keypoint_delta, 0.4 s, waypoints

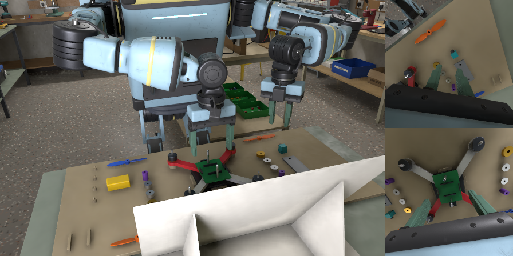R 34 414 699, 0 100 1, -96 0 -27, 86. L 238 403 820, 0 100 0, 87 0 -49, 33. Base. Camera 525, -2 45 89, 100 4 0

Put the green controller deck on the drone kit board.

R502562501501500499501500498 L500500500500500500500500500 B500500500
